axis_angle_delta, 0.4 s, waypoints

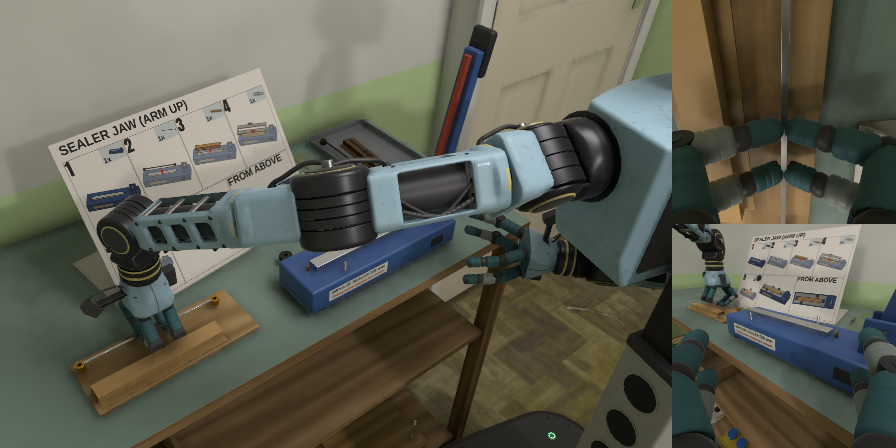R 205 196 93, 56 83 -2, 83 -56 1, 112, tips 19 -66 131, 19 66 131, -19 66 131, -19 -66 131. L 274 728 10, 0 0 -100, 96 28 0, 0, tips 19 8 108, 19 -8 108, -19 -8 108, -19 8 108. Base. Camera -430 750 757, 71 -33 -62, -39 -92 4

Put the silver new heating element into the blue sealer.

right position: 0.0 0.0 0.0; rotation: -0.34 -0.94 0.04 0.1; thumb: 0.0 0.0 0.0; index: 0.0 0.0 0.0; middle: 0.0 0.0 0.0; ring: 0.0 0.0 0.0
left position: -0.4 -1.0 5.5; thumb: 0.0 -0.2 -0.1; index: 0.0 0.4 -0.3; middle: 0.0 0.5 -0.3; ring: 0.0 -0.4 -0.3
base: 0.0 0.0 0.0
